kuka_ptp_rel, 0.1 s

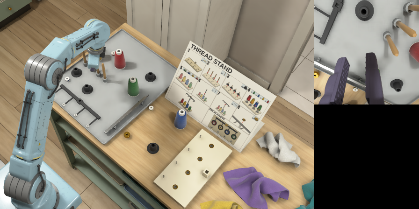R joints -22 37 -6 80 -9 82 35, 585 210 196, -13 14 -98, 73 68 -1, 24. Torso joints 530. Base. Camera -21 -639 1464, 42 34 -84, 66 -75 2

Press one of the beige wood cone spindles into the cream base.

PTP_REL {A1 0.47, A2 3.15, A3 -0.43, A4 -4.54, A5 0.86, A6 1.81, A7 2.14}
